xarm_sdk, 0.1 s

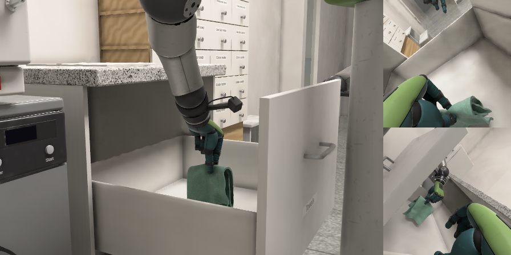R 350 -132 726, 9 58 -81, 0 81 58, 29, tips 15 16 124, 15 77 125, 6 43 74, -10 40 66, -21 39 60. L 320 210 653, 0 0 -100, -48 88 0, 0, tips 15 -34 124, 16 -52 126, 6 -45 63, -10 -43 56, -22 -42 51. Camera -442 842 923, 79 -59 -17, -60 -80 0
right.set_servo_cartesian([350.2, -131.7, 726.5, 144.3, 4.2, 176.9])
right.set_gripper_position(255)
right.move_thumb(15.3, 16.4, 124.4)
right.move_index(15.4, 77.0, 125.1)
right.move_middle(5.7, 43.3, 73.8)
right.move_ring(-9.9, 40.2, 66.4)
right.move_little(-21.2, 38.9, 59.8)
left.set_servo_cartesian([319.6, 209.7, 653.1, 179.8, -0.1, -151.2])
left.set_gripper_position(0)
left.move_thumb(15.2, -34.0, 124.4)
left.move_index(16.4, -52.5, 125.8)
left.move_middle(6.4, -44.7, 63.0)
left.move_ring(-10.1, -43.4, 55.7)
left.move_little(-22.1, -42.1, 50.9)

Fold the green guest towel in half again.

right.set_gripper_position(257)
right.move_thumb(15.3, 15.8, 124.2)
right.move_index(15.4, 76.9, 125.1)
right.move_middle(5.7, 43.3, 73.9)
right.move_ring(-9.9, 40.3, 66.4)
right.move_little(-20.9, 38.8, 59.8)
left.move_thumb(21.1, -74.5, 102.9)
left.move_index(25.6, -12.1, 99.9)
left.move_middle(6.4, -44.5, 62.7)
left.move_ring(-10.2, -43.6, 55.5)
left.move_little(-21.7, -42.2, 51.0)
